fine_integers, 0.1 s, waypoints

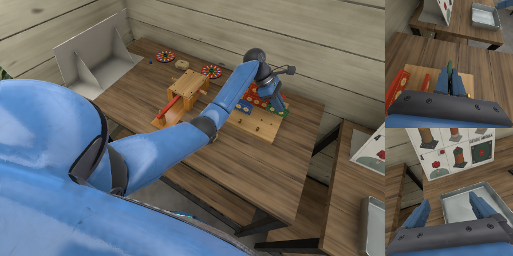R 453 -441 107, 81 -14 -57, -17 -99 0, 94. L 669 -15 113, -1 -71 -71, -100 1 0, 11. Base. Head 32 55. Camera 91 38 633, 49 30 -82, 53 -85 0
45324,-44078,10651,27073,-2354,14133,9400,66923,-1457,11341,17506,-17686,7221,1106,0,0,0,5577,9616

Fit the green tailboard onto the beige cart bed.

45315,-44090,10640,27076,-2355,14132,9400,69228,-1613,15464,17545,-17708,7268,0,-2,-9,1,5441,9580
